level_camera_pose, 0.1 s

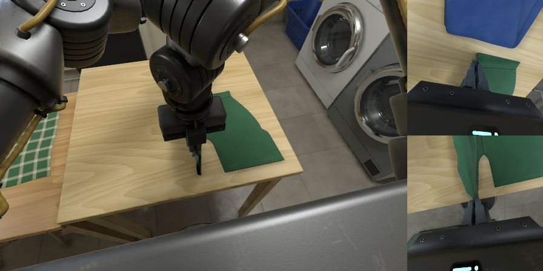R -20 379 212, 0 100 0, 98 0 22, 4. L -47 449 471, 0 100 0, 98 0 21, 4. Base. Head -12 58. Camera 531, 0 85 53, 100 0 0
R495595303500600500598500522004 L488612368500600500598500521004 B500500500 E500500

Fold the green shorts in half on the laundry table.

R495595302500600500598500522001 L487612367500600500598500522001 B502500493
